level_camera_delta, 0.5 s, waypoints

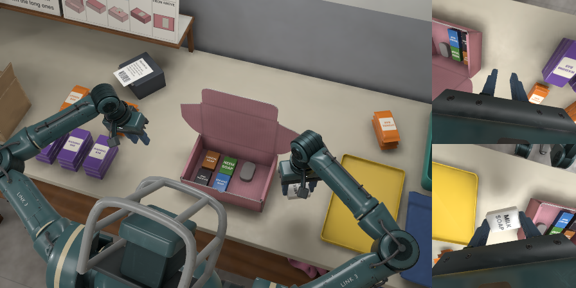R 188 1177 643, 1 100 0, -99 1 -12, 61. L -251 1155 799, 27 96 5, -92 24 32, 28. Base. Camera 1305, -2 83 56, 100 3 0

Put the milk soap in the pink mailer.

R359523555501552500496 L500500500500500500500
